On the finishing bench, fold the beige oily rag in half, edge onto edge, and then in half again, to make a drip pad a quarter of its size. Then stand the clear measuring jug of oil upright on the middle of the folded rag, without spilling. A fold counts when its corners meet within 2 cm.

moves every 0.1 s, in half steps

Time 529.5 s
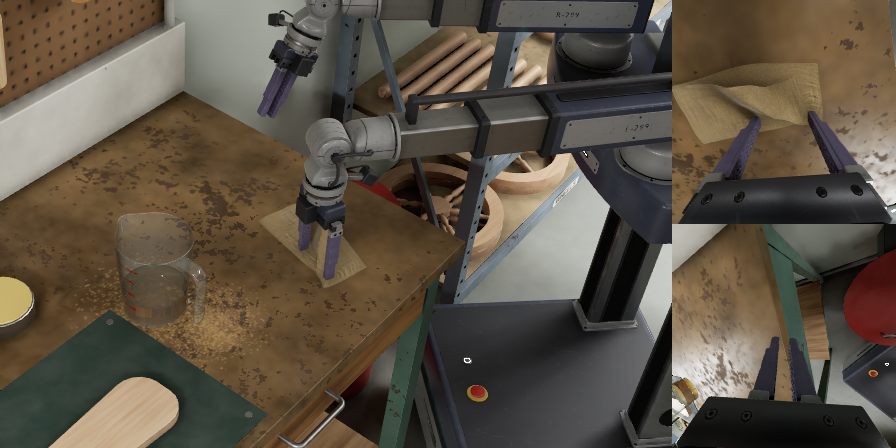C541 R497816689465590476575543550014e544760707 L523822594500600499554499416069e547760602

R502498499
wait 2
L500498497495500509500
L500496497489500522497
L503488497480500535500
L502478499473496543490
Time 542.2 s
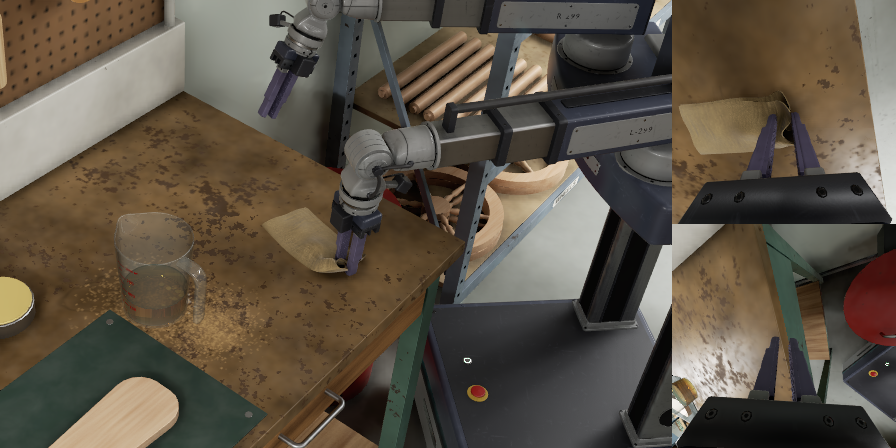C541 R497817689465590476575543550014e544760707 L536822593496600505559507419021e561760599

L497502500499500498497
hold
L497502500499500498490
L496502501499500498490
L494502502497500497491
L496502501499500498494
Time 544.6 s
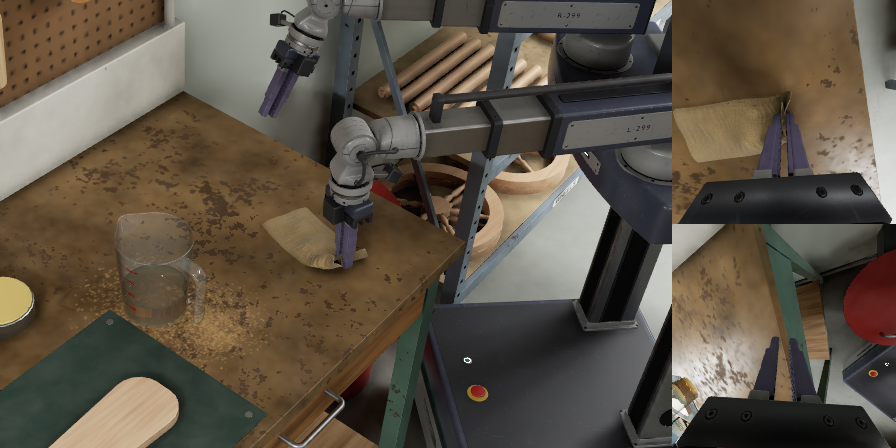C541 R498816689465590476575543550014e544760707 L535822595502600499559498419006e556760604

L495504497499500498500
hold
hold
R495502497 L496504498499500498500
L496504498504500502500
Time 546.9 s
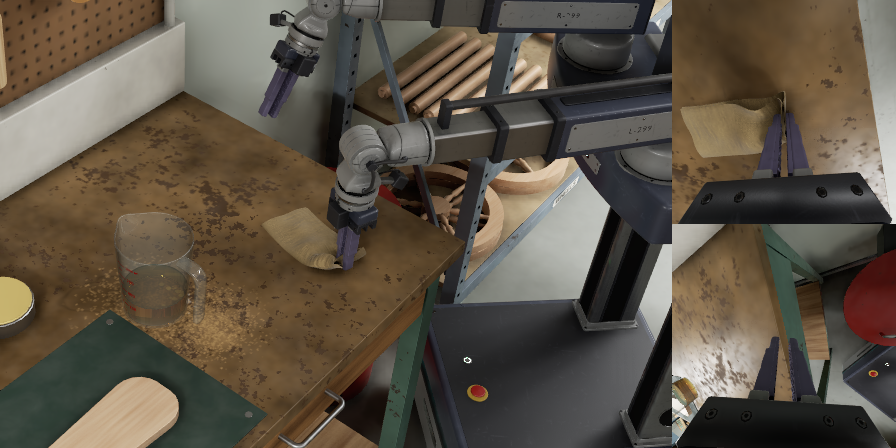C541 R498817690464590476575543550014e544760708 L535822595498600503558504419006e559760600

hold
hold
L496504495500500500500
hold
hold
L495504497500500500500
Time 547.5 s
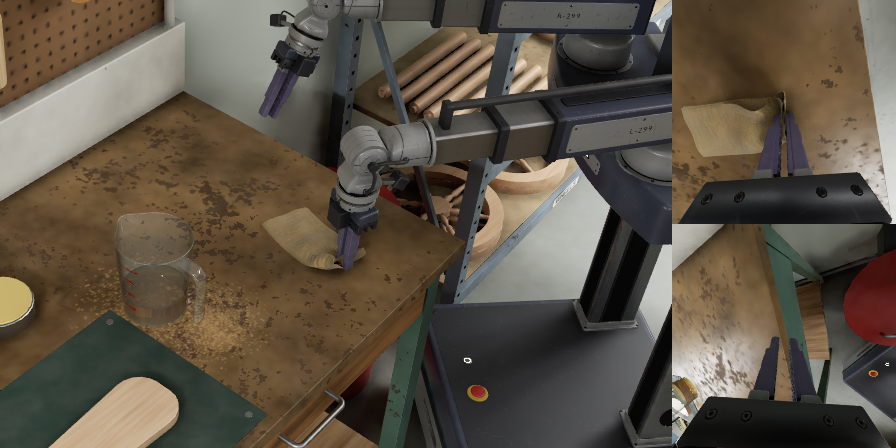C541 R498817689464590476575543550014e544760707 L535822595497600504558505419006e559760600

hold
hold
L496504498500500500500
hold
hold
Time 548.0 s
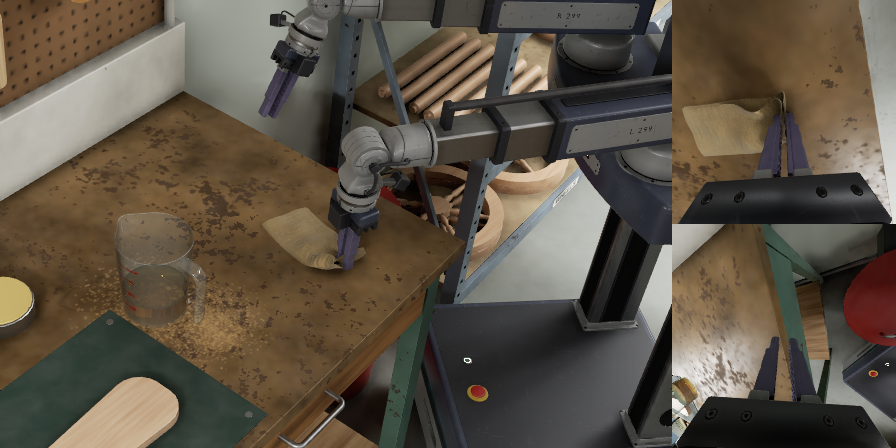C541 R498817689464590476575543550014e544760707 L535822595497600505558506419006e560760600

hold
R495500497 L496500498
R495496497 L496496498
R496494498 L496494498500500500490
L494496499500500500500
hold
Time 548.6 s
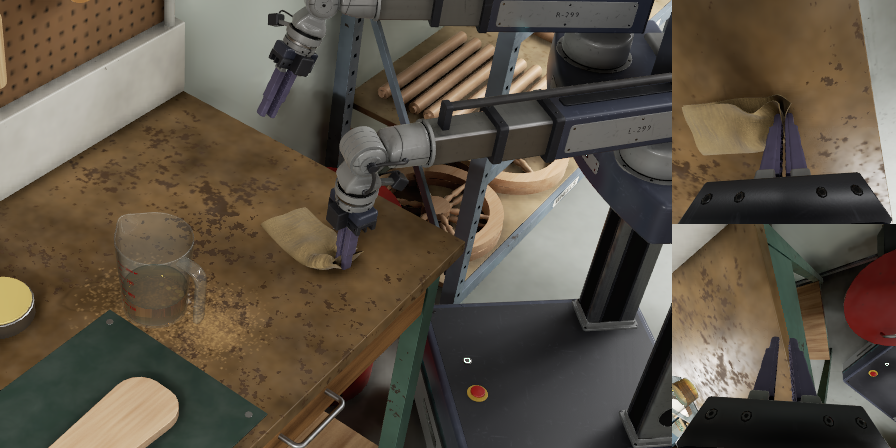C541 R497816689465590476575543550014e543759708 L534822594497600505558506419003e560759600

hold
hold
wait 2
L501498502493500495500
L500500500487500490500
L500498500480500485500
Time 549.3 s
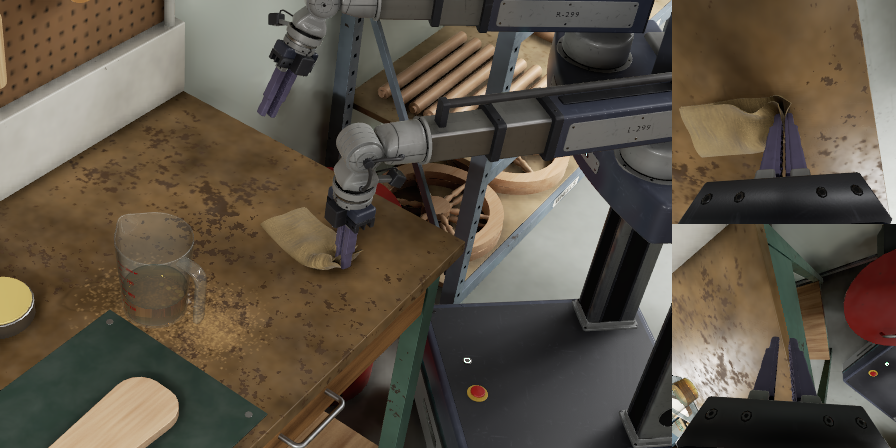C541 R497816689465590476575543550014e544759708 L534822595500600501558501419003e558759602

L498494501473500481500
L500490503469500479500
L498484504466500478500
L497478505468502480500
L495474507468502480500
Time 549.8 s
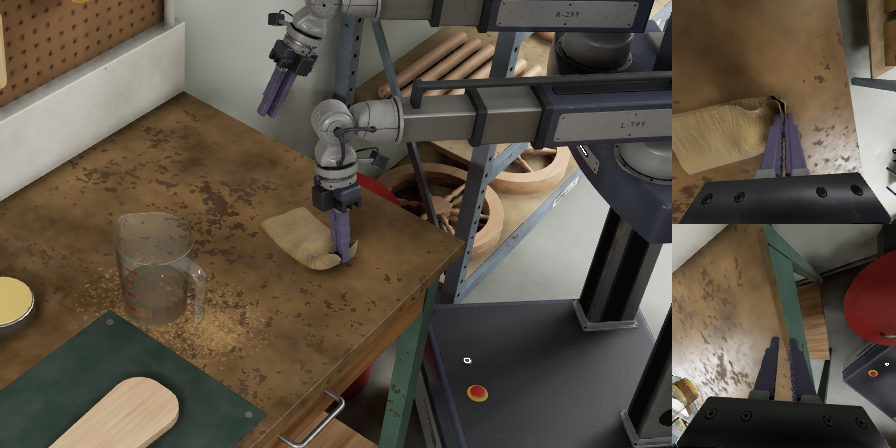C541 R497816689465590476575543550014e544759708 L534819595516596476555471422003e548759615

L492468509468504480500
L490464513468504480500
L487460519467506483500
L485456520467506483500
R502498499 L479452525467506483500
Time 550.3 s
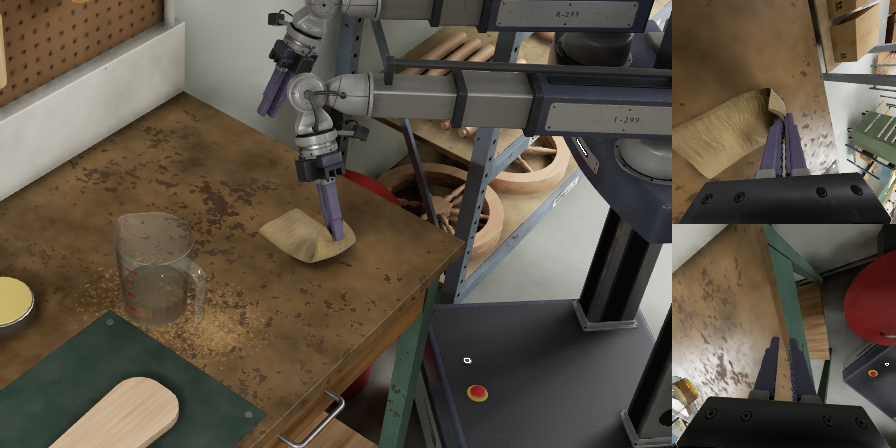C541 R497816689465590476575543550014e543759708 L531811599529582451546443432003e538759631

L471454534470506486500
L457474551484504493500
L446498566500502500500
L452524558516498507500
L465540542529494513500
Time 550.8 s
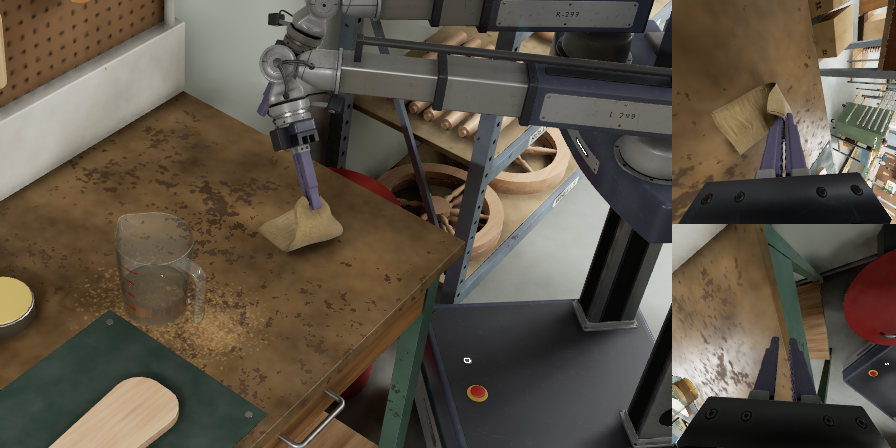C541 R497816689465590476575543550014e544759707 L520807611531576443541435436003e526759646

L479546525534494516500
L485544520535494517500
L490538516533494517500
L493530511530494517500
L495522507524496514500
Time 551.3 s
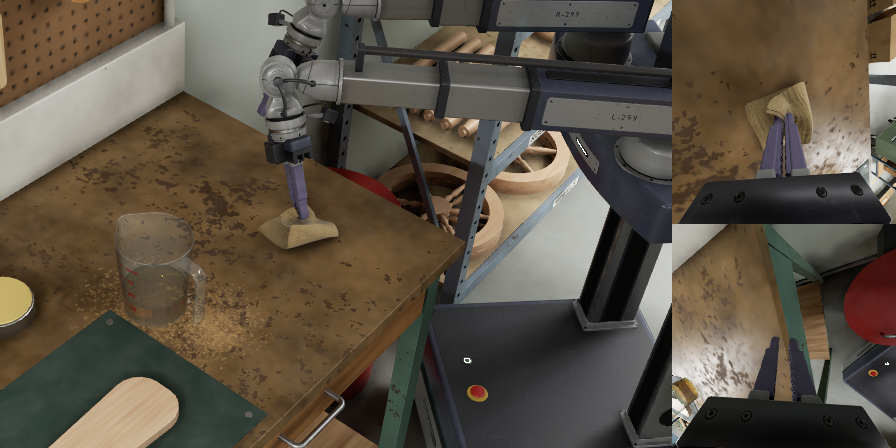C541 R497816689465590476575543550014e544759707 L516817616522592467552461424003e527759637

L498514501516498510500
hold
hold
hold
L503498497500494497500
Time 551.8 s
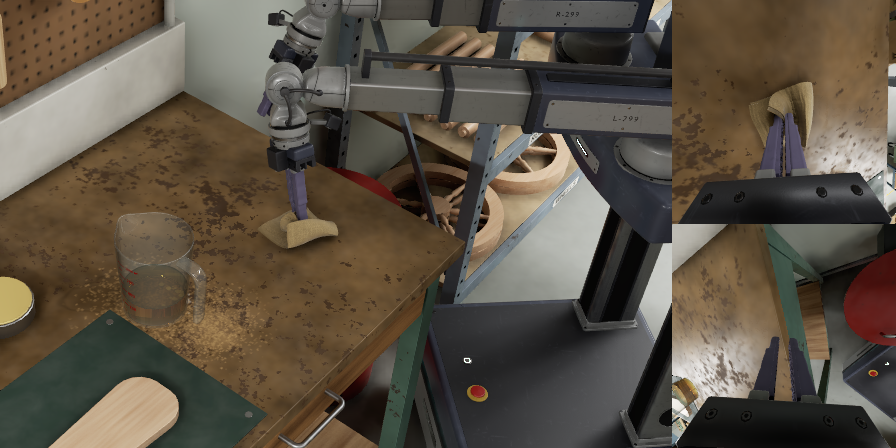C541 R497816689465590476575543550014e544759707 L516819616518595474554468422003e529759633

L505496493501486494500
L504496489497482497500
L502496490494484499511
L499496498494490499500
L495496507497496500523
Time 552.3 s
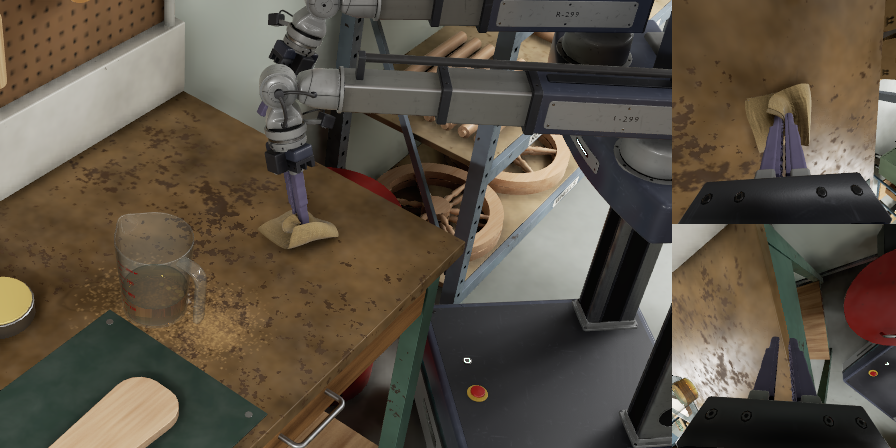C541 R497816689465590476575543550014e544759707 L516818615523594475562465430003e527759632

L491498510499500498500
L490496513497500497531
L489494515
L489494515495500497521
L490492513495500497500
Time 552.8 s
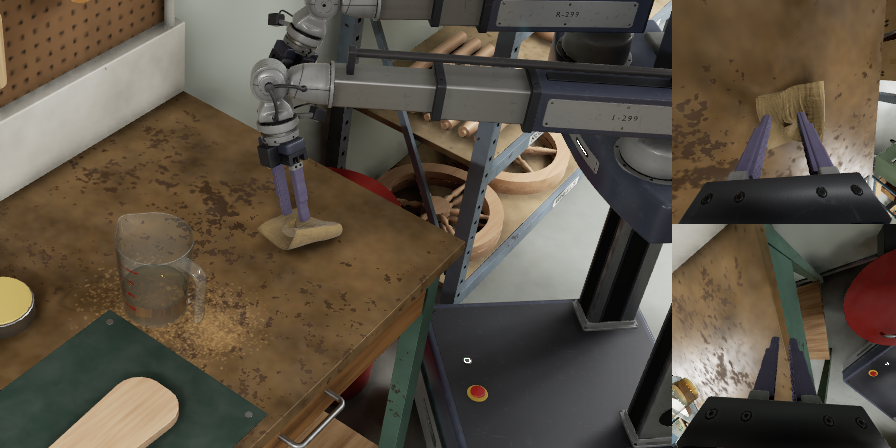C541 R497816689465590476575543550014e544759707 L513817618525593472562463431043e523759636

L491490510492500494505
L492486509490500491500
L494482508487500487500
L495476507483500486500
L498474504483500486500
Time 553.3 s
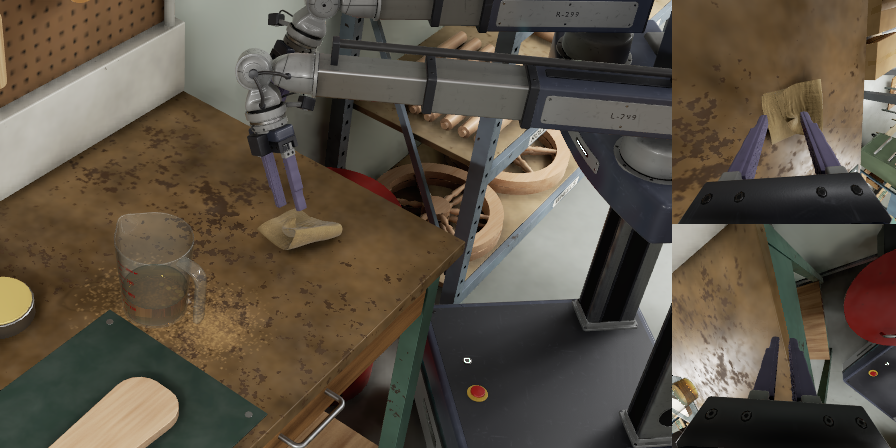C541 R497816689465590476575543550014e544759707 L511814620533587464558451435048e516759642

L500480503488500489500
hold
hold
hold
hold
R495498481490498491508
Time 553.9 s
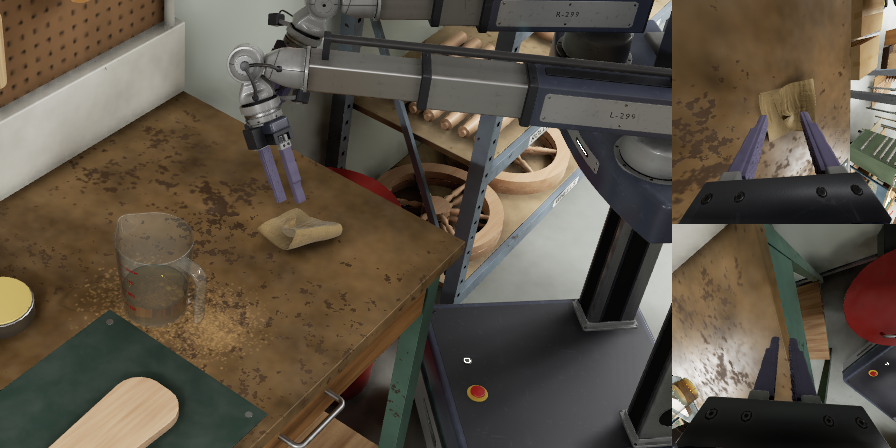C541 R497816689465590476575543550014e544759707 L511812621537584459555445438048e513759645

R491498458478494479524
R484494428468492464500
R482486406463490453539
R481478393464490444500
R486468392470488442539
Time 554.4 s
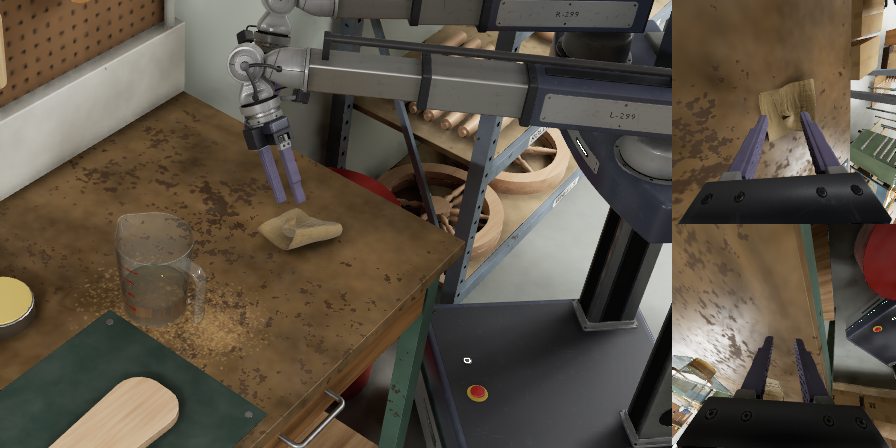C541 R493814671496588452584529546035e520759704 L511812621537584459556445438048e513759645

R492464397477488444500
R496460407483490449526
R498464429490492459500
R500474456494494471500
R502484477
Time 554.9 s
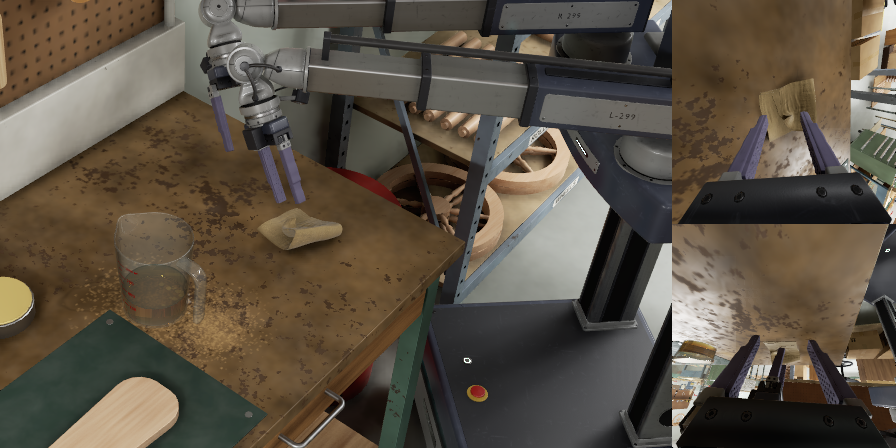C541 R492807651532575443586502551070e496759691 L511812621537584459555445437048e513759645

R502492493
hold
hold
hold
L506498495494502508503
R501498502500500500500 L514496491486506517507
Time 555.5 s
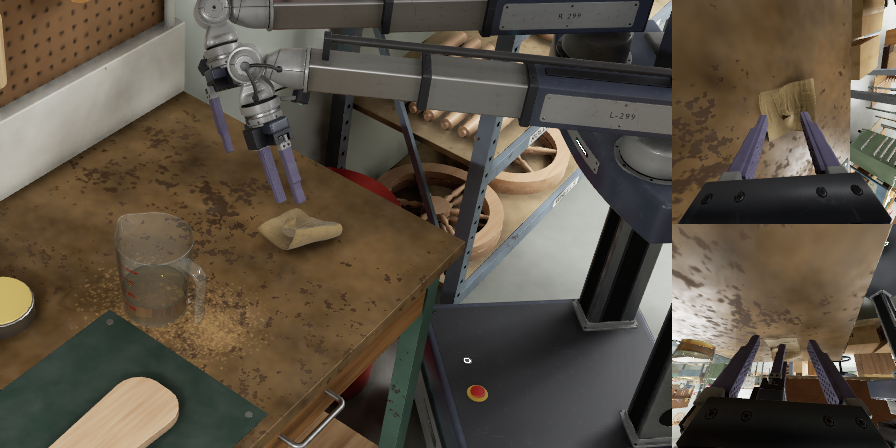C541 R492806650534574442586500551070e495759691 L511812620536584458556445438048e514759645

L523492484477510529500
L527488480474512537511
L529488479477514545500
L528488477484514547504
L526492475494514546500
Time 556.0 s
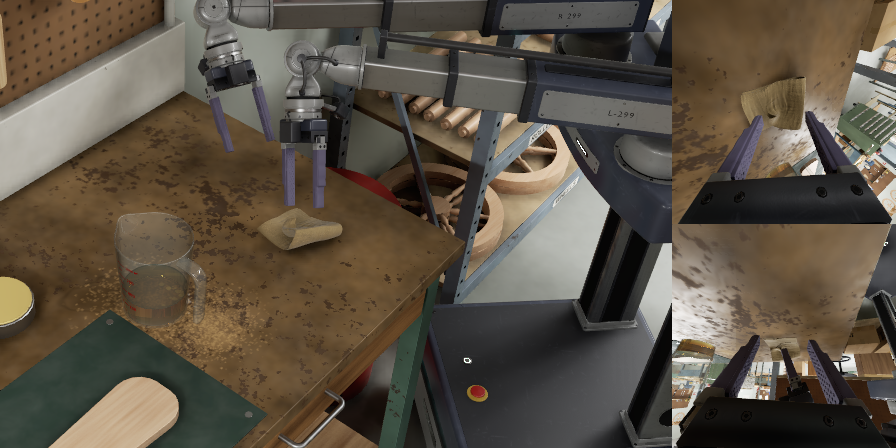C541 R492806650534574443586500551070e495759691 L517810616504581441567454441063e540759650

R502498499 L525494477501514546503
L523498478510516544500
L522500479516516541500
L516514484530512530500
L509526492538510518500
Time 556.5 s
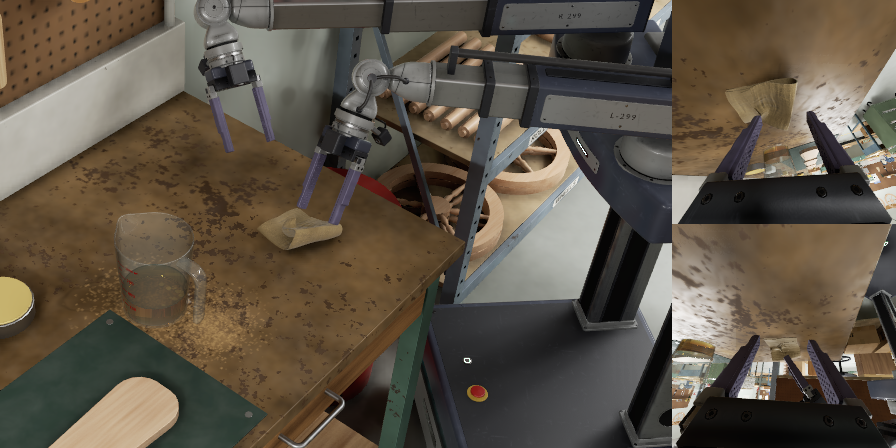C541 R492806650534574443586500551070e495759691 L523811610469582452570485430066e567759640

L503526497536508506500
L502518499526504500500
L500508500513502497500
hold
hold
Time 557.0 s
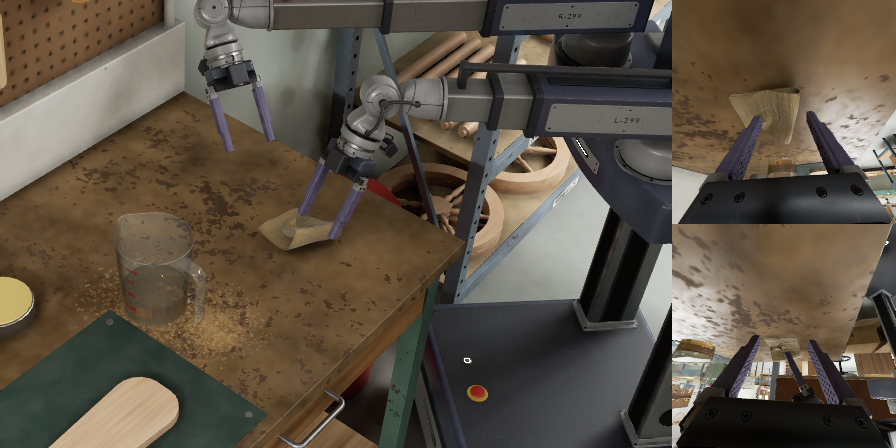C541 R492806650534574442586500551070e495759691 L523815610466589469568500426066e569759631

L503498500
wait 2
L498498501500500500482
L497498505500500500473
L494498508
L494498508502500499468
L494500508
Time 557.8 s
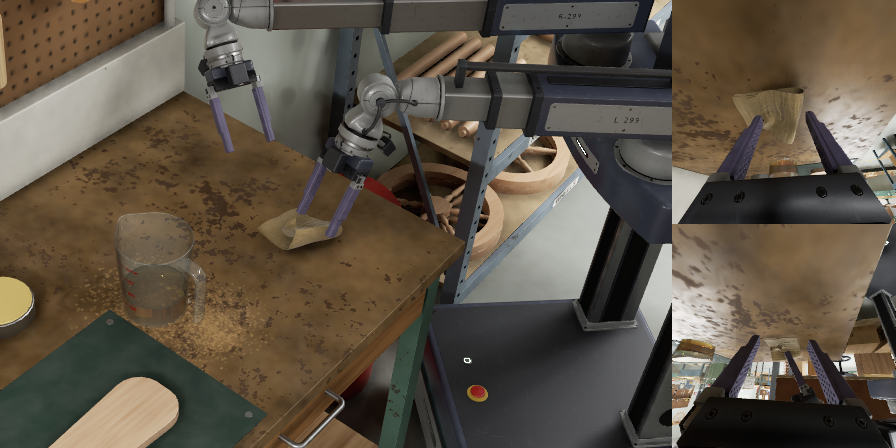C541 R492806650534574442586500551070e495759691 L522815611467589470568500426058e568759632

L496502508503500497473
L497504505506500495500
L497508505508500491500
L495510504509500490500
L498510504511500488500
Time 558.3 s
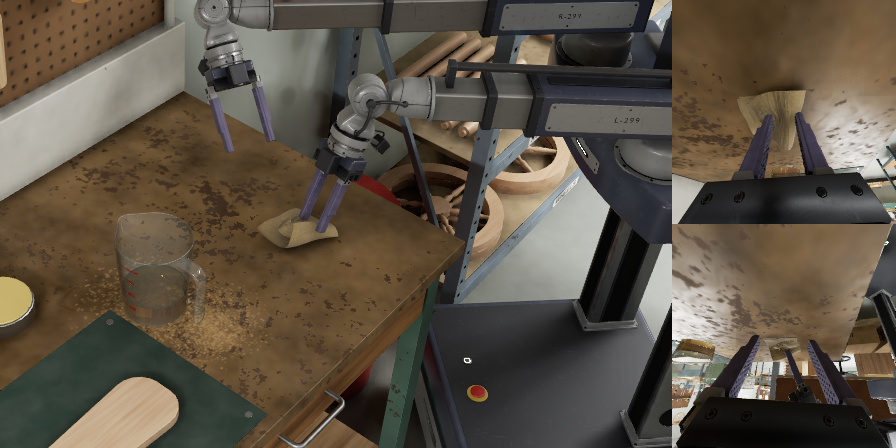C541 R492806650534574442586500551070e495759691 L520817613472592474568500426032e563759631

L500510503513500487500
L501508502511500488500
L500504500506500492500
hold
hold
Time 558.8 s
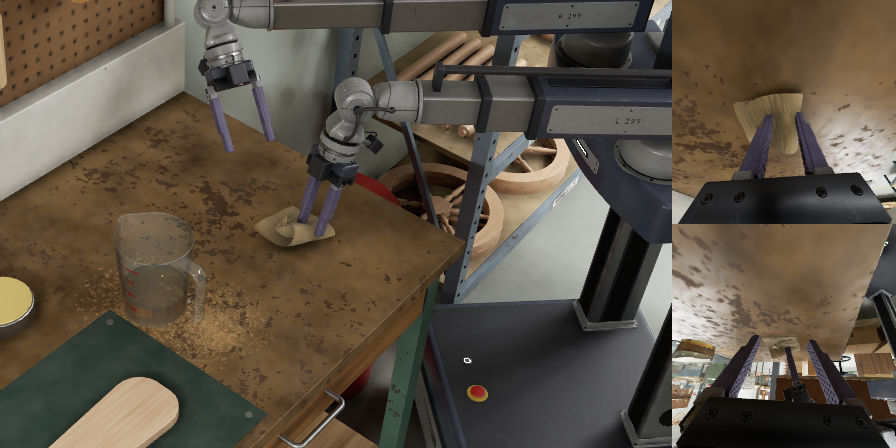C541 R492806650534574443586500551070e495759691 L520819613479596481568500426032e558759627

hold
hold
L503502500505500496500
L503504500509500492500
L500506500511500491500
L500504500508500494500
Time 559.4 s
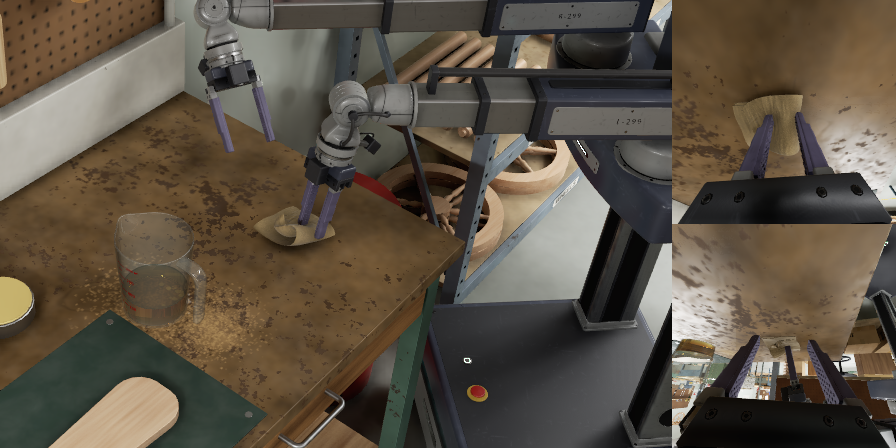C541 R492806650534574443586500551070e495759691 L520821613483598486568501426032e556759625

L500500500505500496500
hold
L501498502500500500497
L501498502500500500509
hold
hold
L502498499
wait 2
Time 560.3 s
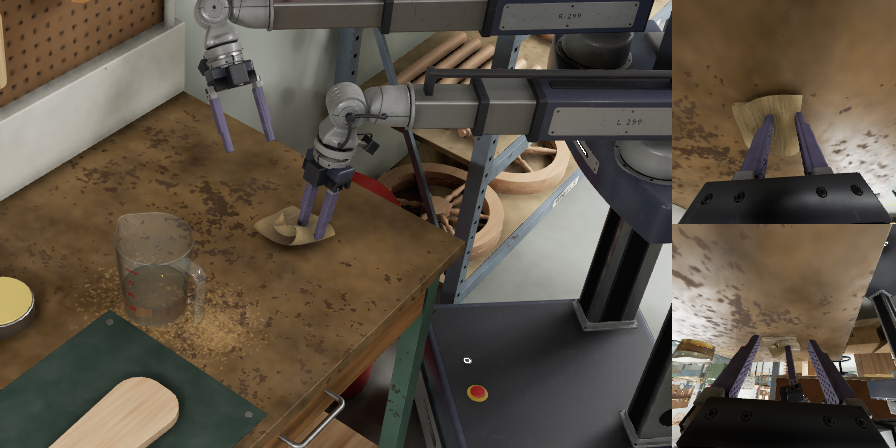C541 R492806650534574443586500551070e495759691 L520821613484598487568501426031e555759624

hold
hold
L501500502502500499500
L501500502503500497500
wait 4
L500500500502500496500
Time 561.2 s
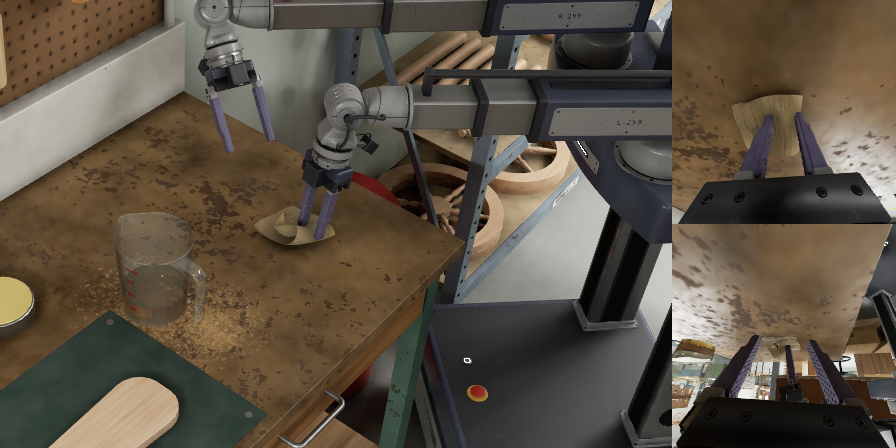C541 R492806650534574443586500551070e495759691 L520821613486598489568501426031e554759623

L500502500505500493500
hold
hold
hold
L500500500503500497500
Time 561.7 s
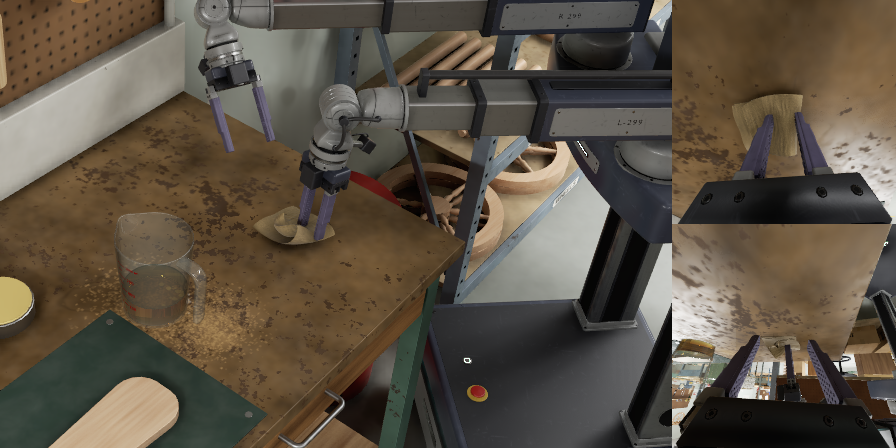C541 R492806650534574443586500551070e495759691 L520821613489599491568501427031e552759622

L500500500505500493500
hold
hold
hold
R500498500
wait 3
L500498500500500500505
L500498503500500500509
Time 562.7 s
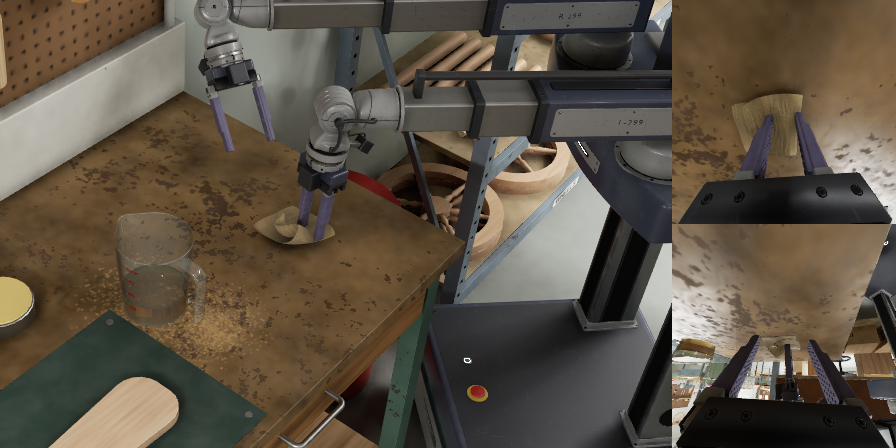C541 R492806650534574442586500551070e495759691 L520822613492599493568501427031e550759621

hold
L498498504
L495498504
L495498504
hold
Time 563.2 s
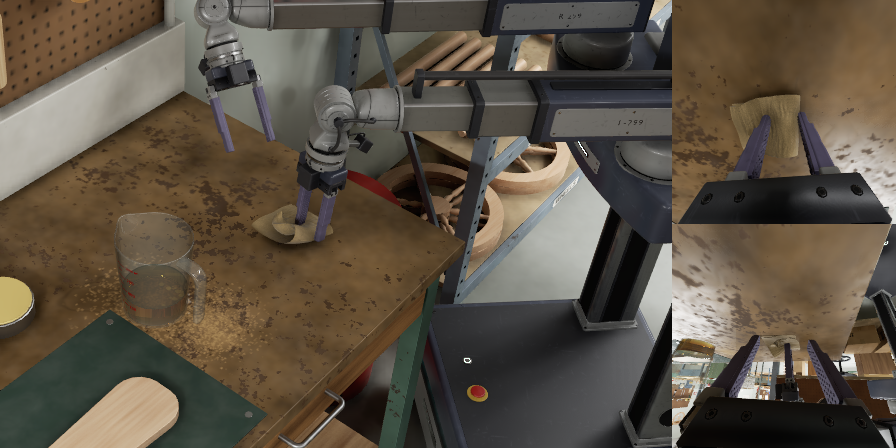C541 R492806650534574442586500551070e495759691 L520822613492599493568501427039e550759621

hold
R506500511501504502500 L500494503493500511497
R515502524501508502500 L501490504484494518490
R527502545503516503500 L503480510472480526500
R535502554501520504500 L500472516465462524490
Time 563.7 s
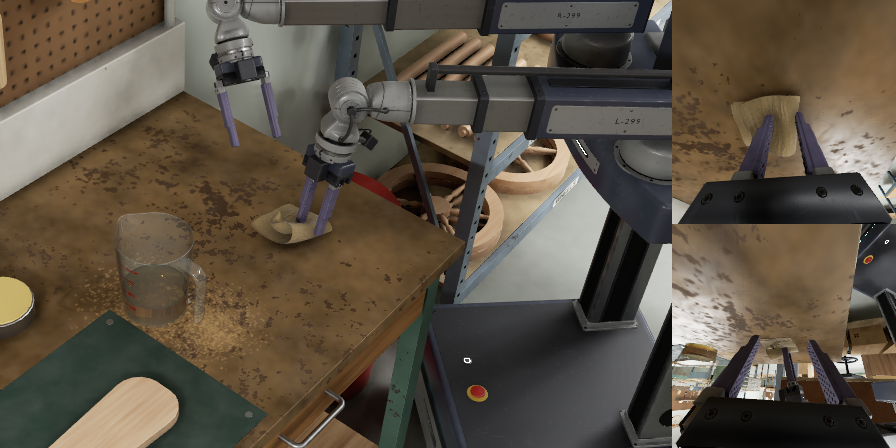C541 R495807656529575441590501544070e500759695 L520820615481596480574501433029e556759627

R531502547501518504500 L497476518473446515490
R521500532503512503500 L491486518484434503488
R510500518501508502500 L487494516493428498500
R509500514501506502500 L484496516496428495484
R509498514500506500500 L487496516496428498500
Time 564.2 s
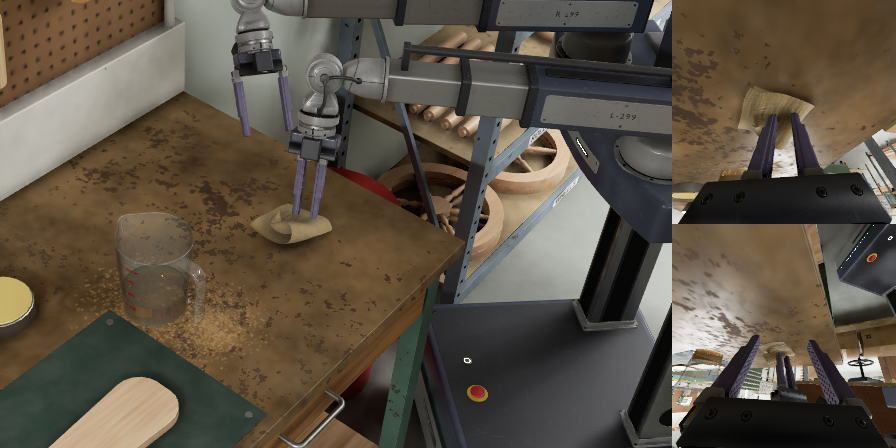C541 R499807663521577439593503536070e510759703 L517817619497592461599496484015e546759642

R509498514500506500500 L487494513496428501500
R509498514 L487498513499426506500
R512500514500504503500 L485502510504428507500
R510498512500504503500 L485508507509430508500
R509498511500504500500 L487510506512436508500
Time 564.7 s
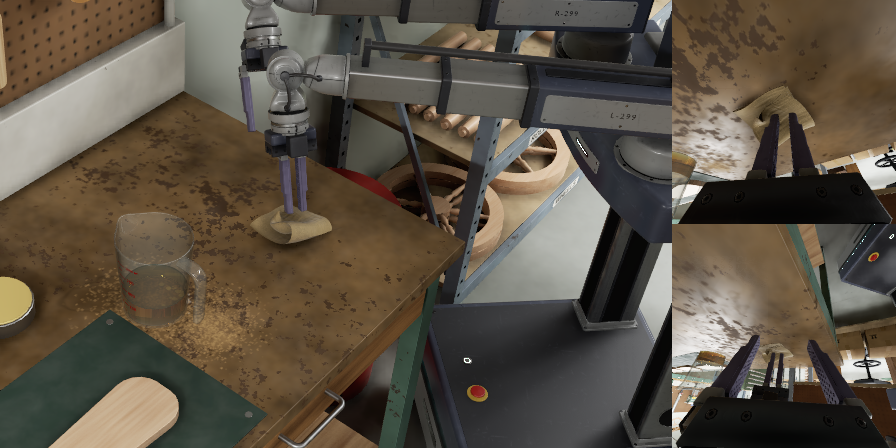C541 R501807666518577438595504532070e515759707 L513818622516594468590500543014e530759642

R505498506500504500500 L490508503512452505500
L493506501511468504500
L498502501507484502500
L500500500
R501498502
hold
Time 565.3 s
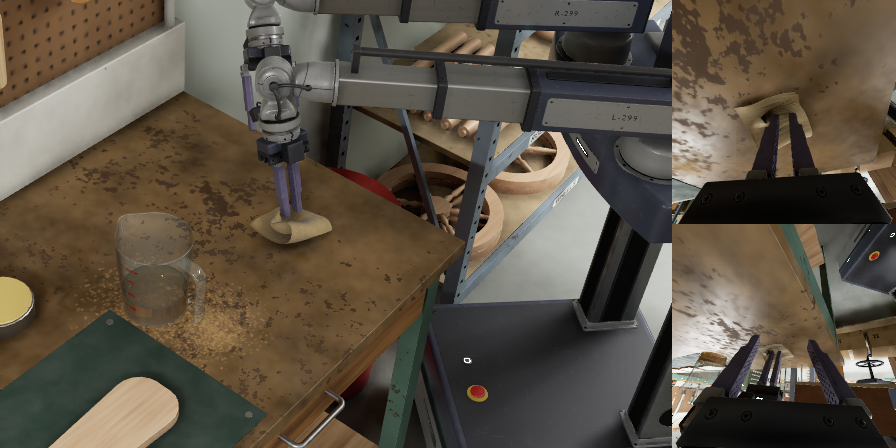C541 R502807667517577438595503531070e516759708 L512819622519596478580498560014e525759636

hold
hold
R502498499
hold
R503498497
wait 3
L503504500505500509500
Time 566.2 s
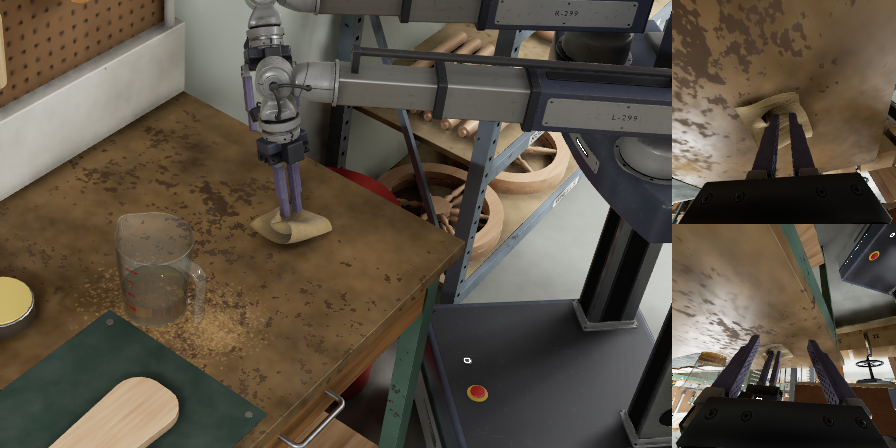C541 R502807666517577438595503531070e516759708 L512819622519596477580498560014e525759636

L503508500510500515500
L503508500514500517500
L500506500514502514500
L500504500512502511500
L500502500509500508500
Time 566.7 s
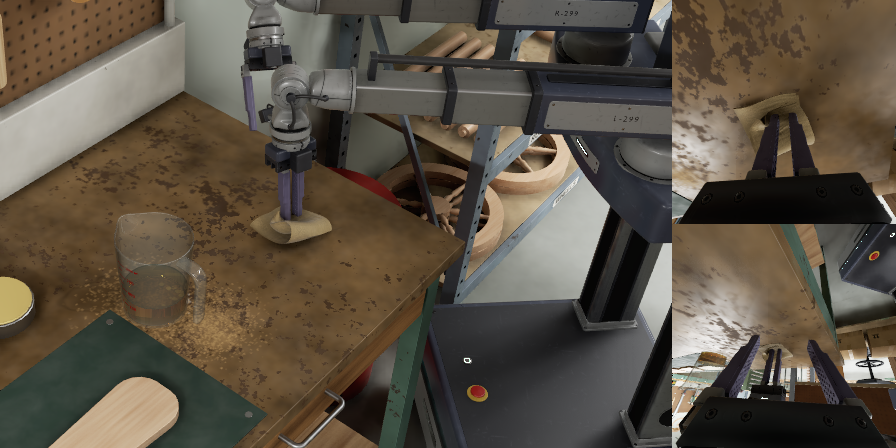C541 R502807666517577438595503531070e516759708 L512821622507599487580502560014e532759631

hold
L501500502
hold
hold
hold
L500498500498500504500
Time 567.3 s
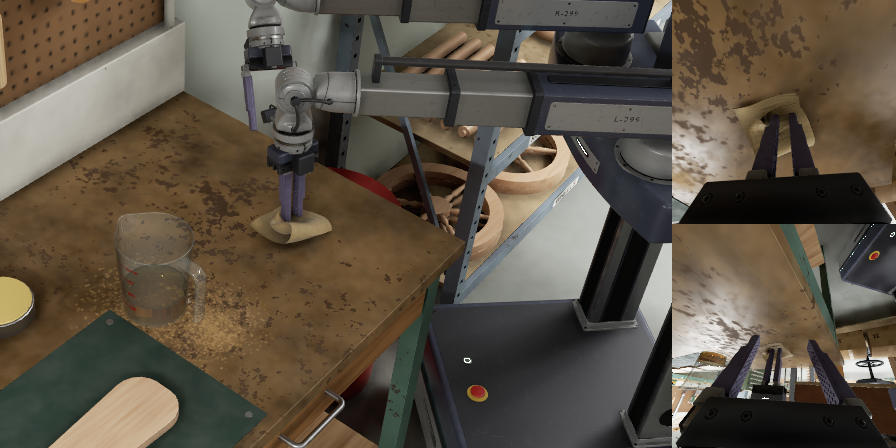C541 R502807666517577438595504531070e516759708 L512821622505599489580502560014e533759630

L500498500495500507507
hold
L500498500497502503500
hold
hold
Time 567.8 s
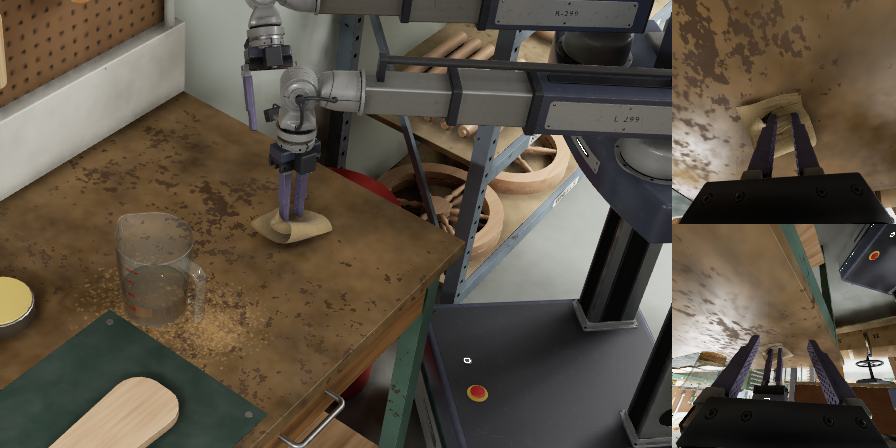C541 R502807666517577438595504531070e516759708 L512821622502599487580506559020e535759631

hold
L501498502499500498508
L500498500
L499498498500500497509
L495498497500500497500
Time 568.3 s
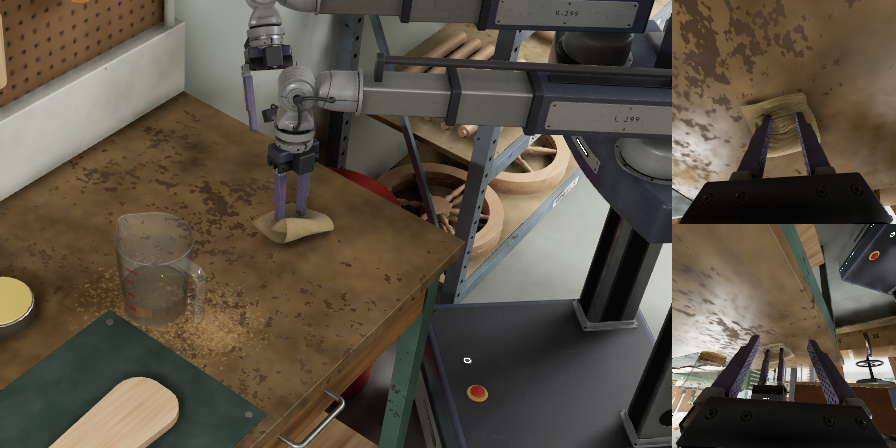C541 R502807666517577438595504531070e516759708 L511821621503599487580505560034e534759631

L495500497500500497508
L493498495
L495498497500500497500
L492498494
L491498492
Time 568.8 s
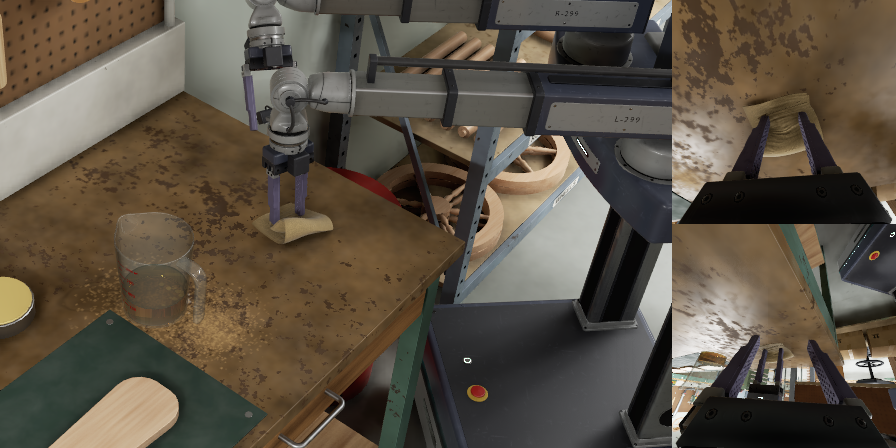C541 R502807667517577438595504531070e516759708 L510821620506599488580503560042e531759630

hold
hold
hold
L497496497495498497500
L497492497487498490500
L496486498477500482500
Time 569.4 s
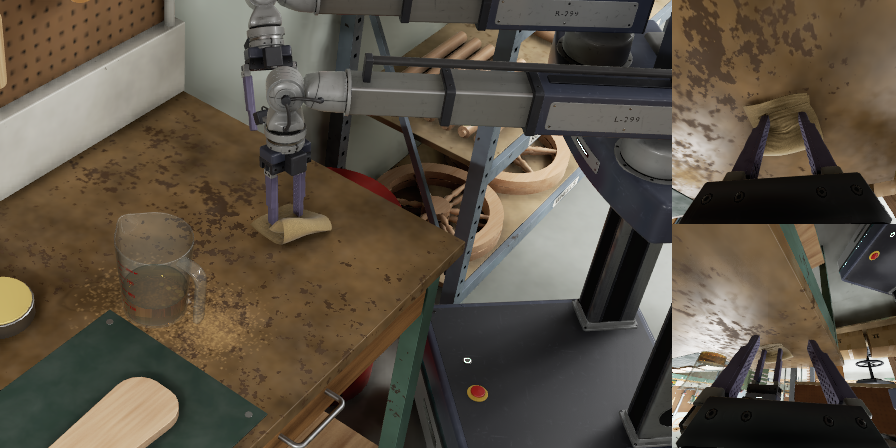C541 R502807666517577438595504531070e516759708 L509821620509598485580502560042e529759631

L498478501471500477500
L500470500468500474500
L503464497468498474500
L505460491470498476500
L508458485471500477500
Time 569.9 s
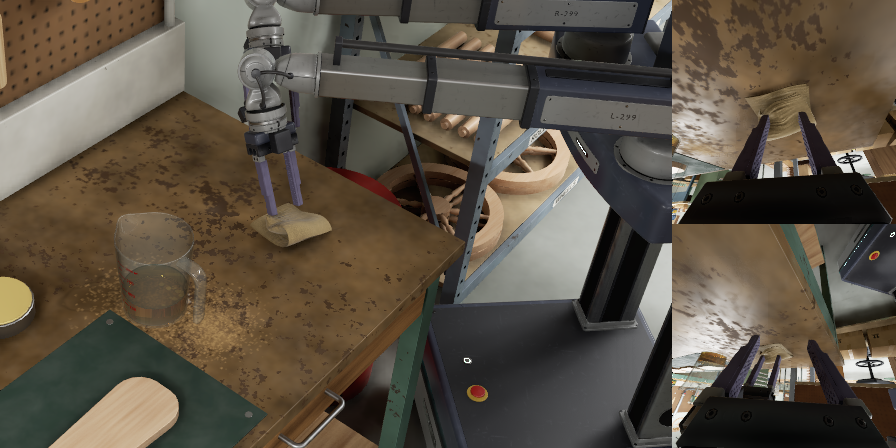C541 R502807666517577438595503531070e516759708 L509814619528588461580501560042e517759643

L513468481479500484500
L516480479490500491500
L514490483
L508494491499500498500
hold
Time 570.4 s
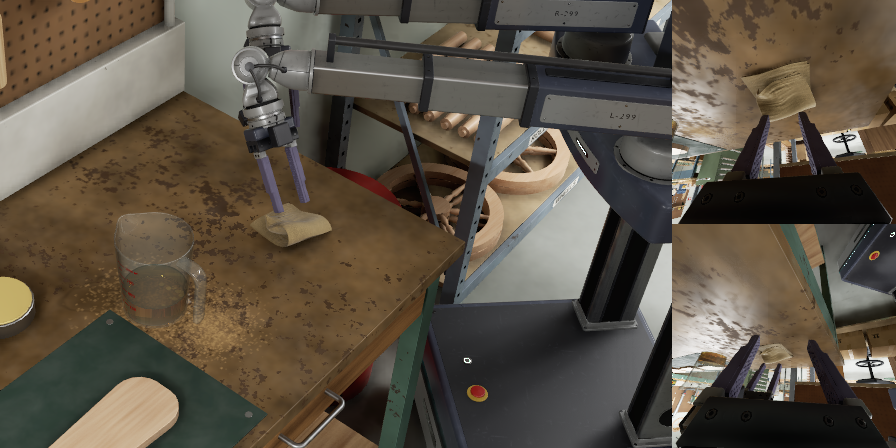C541 R502807666517577438595503531070e516759708 L512810615535581453580500560042e515759644

hold
hold
hold
L489498496500500500482
L477496491500500500460
L462500482501500502460
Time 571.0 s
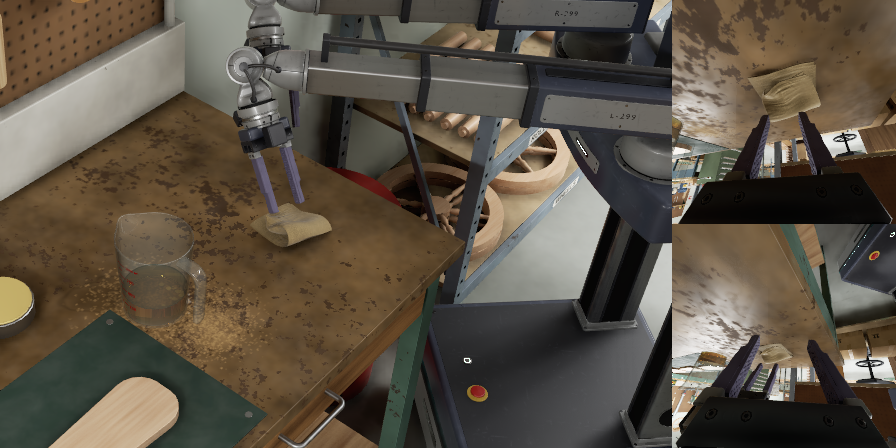C541 R502807666517577438595503531070e516759708 L509810614535581453580500560041e513759643

L455504480503500503460
L456510482508500506464
L463516487512500508500
L480518491515500511500
L494518499516500513500
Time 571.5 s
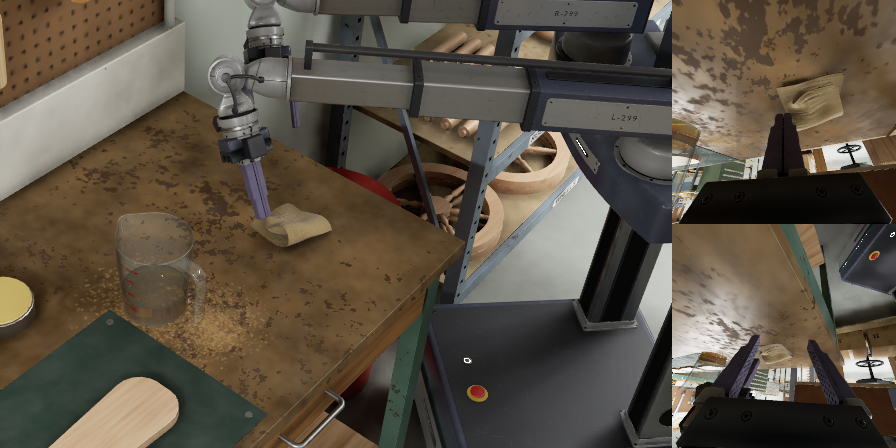C541 R502808666517577438595503531070e516759708 L500814611530587460580500560000e506759637

L508516506515500511500
L515514511515500511500
L517512514513500510500
L517510514512500511500
L516510513513500510500
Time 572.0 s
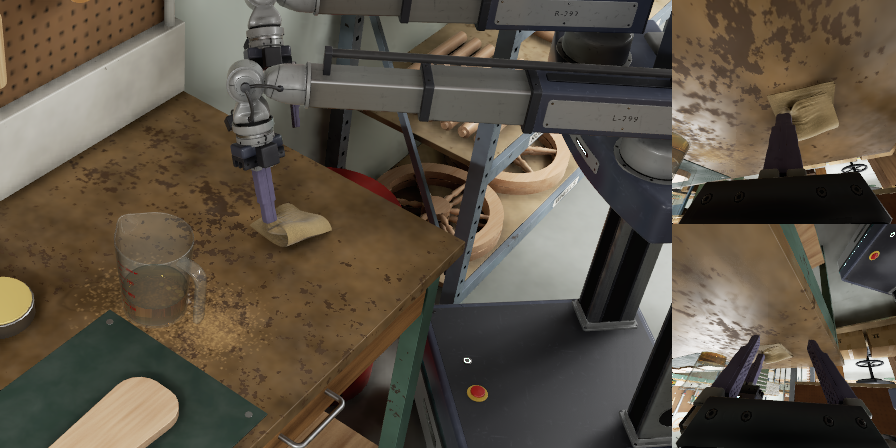C541 R502807666517577438595503531070e516759708 L503818613522593470580501560000e514759633

L513510510513500510500
L508504506
hold
L501498502
hold
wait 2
